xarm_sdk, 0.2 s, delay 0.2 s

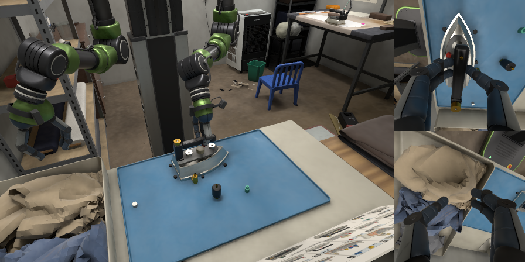R 382 -423 1023, 0 0 -100, -44 90 0, 41, tips 0 -30 145, 12 29 147, -12 29 146. L 381 9 921, 0 0 -100, 100 -2 0, 19, tips 0 19 145, 12 -17 146, -12 -18 146. Base. Camera 975 -220 1419, -76 26 -59, 36 93 -4
right.set_servo_cartesian([381.8, -422.9, 1022.7, 179.9, 0.0, -153.7])
right.set_gripper_position(278)
right.move_thumb(0.0, -29.6, 145.4)
right.move_index(11.5, 29.0, 146.7)
right.move_middle(-11.5, 28.6, 146.2)
left.set_servo_cartesian([381.4, 9.0, 920.8, 179.8, -0.1, 88.6])
left.set_gripper_position(129)
left.move_thumb(0.0, 18.6, 145.1)
left.move_index(11.5, -17.5, 146.4)
left.move_middle(-11.5, -17.6, 146.1)
base.move(0.0, 0.0, 0.0)

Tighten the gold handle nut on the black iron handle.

right.set_servo_cartesian([381.5, -422.8, 1022.9, 179.9, 0.0, -153.7])
right.set_gripper_position(279)
right.move_thumb(0.0, -29.8, 145.4)
right.move_index(11.5, 29.3, 146.8)
right.move_middle(-11.5, 28.3, 146.1)
left.set_servo_cartesian([376.4, 9.4, 920.2, 179.8, -0.1, 88.7])
left.set_gripper_position(31)
left.move_thumb(0.0, 6.7, 141.0)
left.move_index(11.5, -8.2, 143.4)
left.move_middle(-11.5, -9.6, 144.0)
